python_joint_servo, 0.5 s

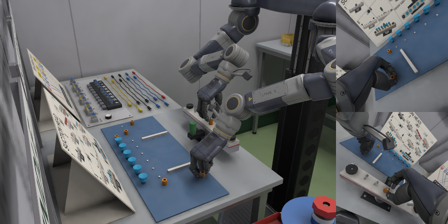R joints 12 49 -81 115 14 -110 78, 384 11 106, 0 -1 -100, 100 0 0, 16, tips 15 30 124, 25 63 125, 6 60 125, -10 43 56, -22 42 51. L joints 45 85 -120 98 37 -47 83, 523 183 20, 0 -1 -100, -100 1 0, 6, tips 16 -35 124, 24 -54 125, 6 -59 126, -10 -41 57, -22 -41 52. Torso joints 621. Base. Camera 946 848 625, -38 -81 -45, -90 44 -3
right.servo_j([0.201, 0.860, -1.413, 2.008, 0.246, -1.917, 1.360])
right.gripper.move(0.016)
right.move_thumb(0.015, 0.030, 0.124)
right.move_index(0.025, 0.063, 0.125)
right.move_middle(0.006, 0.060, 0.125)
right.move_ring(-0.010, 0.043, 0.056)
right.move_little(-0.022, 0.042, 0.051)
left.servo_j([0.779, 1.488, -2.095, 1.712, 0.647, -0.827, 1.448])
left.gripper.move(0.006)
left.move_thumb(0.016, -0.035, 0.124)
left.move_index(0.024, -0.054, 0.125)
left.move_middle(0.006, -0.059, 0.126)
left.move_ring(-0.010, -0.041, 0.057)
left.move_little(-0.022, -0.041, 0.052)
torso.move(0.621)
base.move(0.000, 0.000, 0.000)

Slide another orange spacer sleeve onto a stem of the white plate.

right.servo_j([0.422, 0.938, -1.319, 1.945, 0.379, -1.762, 1.124])
right.gripper.move(0.028)
right.move_thumb(0.015, 0.025, 0.124)
right.move_index(0.024, 0.069, 0.125)
right.move_middle(0.006, 0.069, 0.125)
right.move_ring(-0.010, 0.040, 0.063)
right.move_little(-0.022, 0.040, 0.058)
left.servo_j([0.779, 1.556, -2.068, 1.782, 0.700, -0.865, 1.463])
left.gripper.move(0.000)
left.move_thumb(0.016, -0.043, 0.122)
left.move_index(0.023, -0.051, 0.124)
left.move_middle(0.006, -0.055, 0.124)
left.move_ring(-0.011, -0.042, 0.057)
left.move_little(-0.021, -0.041, 0.052)
